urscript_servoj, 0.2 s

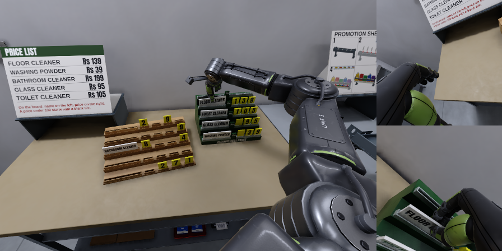R joints 100 66 -100 79 56 -70 48, 564 -538 181, -6 -22 -97, 85 -52 7, 1, tips 15 39 125, 24 53 126, 6 55 125, -10 43 55, -22 42 51. L joints 97 63 -60 115 79 -98 48, 450 275 335, 0 0 -100, -100 0 0, 96, tips 15 12 123, 21 -106 124, 4 -106 125, -13 -107 122, -28 -104 102. Torso joints 410. Base. Head -36 40. Camera 91 -51 569, 62 -45 -64, -59 -81 0
servoj([1.7411, 1.1457, -1.7499, 1.3841, 0.9701, -1.2134, 0.8443]) # right
rq_move(253) # right
set_thumb([0.015, 0.039, 0.125]) # right
set_index([0.024, 0.053, 0.126]) # right
set_middle([0.006, 0.055, 0.125]) # right
set_ring([-0.010, 0.043, 0.055]) # right
set_little([-0.022, 0.042, 0.051]) # right
servoj([1.6848, 1.0965, -1.0451, 2.0089, 1.3766, -1.7076, 0.8370]) # left
rq_move(0) # left
set_thumb([0.015, 0.012, 0.123]) # left
set_index([0.021, -0.106, 0.124]) # left
set_middle([0.004, -0.106, 0.125]) # left
set_ring([-0.013, -0.107, 0.122]) # left
set_little([-0.028, -0.104, 0.102]) # left
set_torso([0.410])
set_base([0.000, 0.000, 0.0000])
set_head([-0.6250, 0.6984])

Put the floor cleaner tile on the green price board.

servoj([1.7266, 1.1596, -1.7445, 1.3868, 0.9783, -1.1855, 0.8535]) # right
rq_move(255) # right
set_thumb([0.016, 0.048, 0.121]) # right
set_index([0.023, 0.048, 0.124]) # right
set_middle([0.006, 0.051, 0.123]) # right
set_ring([-0.010, 0.043, 0.056]) # right
set_little([-0.021, 0.042, 0.051]) # right
set_base([0.000, 0.000, -0.0001])
